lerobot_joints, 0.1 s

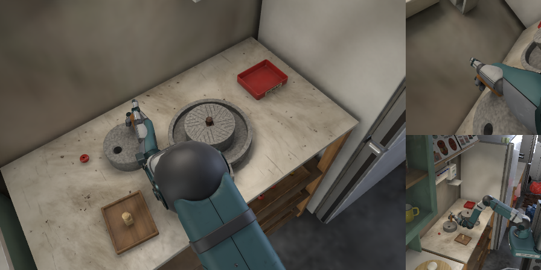R joints 19 62 98 -70 90, 739 -201 105, 95 31 0, 31 -95 0, 0, tips 64 96 80, 22 62 92, 5 62 95. Torso joints 580. Base. Camera 214 19 789, 39 -40 -83, -76 -64 -5
{"j1.pos": 19.2, "j2.pos": 61.5, "j3.pos": 98.2, "j4.pos": -69.6, "j5.pos": 90.2, "grip.pos": 0, "thumb_x.pos": 63.9, "thumb_y.pos": 95.8, "thumb_z.pos": 79.8, "index_x.pos": 22.2, "index_y.pos": 61.5, "index_z.pos": 91.9, "middle_x.pos": 5.0, "middle_y.pos": 61.5, "middle_z.pos": 95.2, "t1.pos": 580.0, "forward.pos": 0.0, "left.pos": 0.0, "turn_left.pos": 0.0}

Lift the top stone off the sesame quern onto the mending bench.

{"j1.pos": 19.4, "j2.pos": 60.0, "j3.pos": 104.2, "j4.pos": -74.1, "j5.pos": 89.9, "grip.pos": 0, "thumb_x.pos": 64.4, "thumb_y.pos": 95.8, "thumb_z.pos": 79.8, "index_x.pos": 22.2, "index_y.pos": 60.3, "index_z.pos": 90.7, "middle_x.pos": 5.0, "middle_y.pos": 61.5, "middle_z.pos": 95.6, "t1.pos": 580.0, "forward.pos": -0.1, "left.pos": 0.0, "turn_left.pos": 0.0}
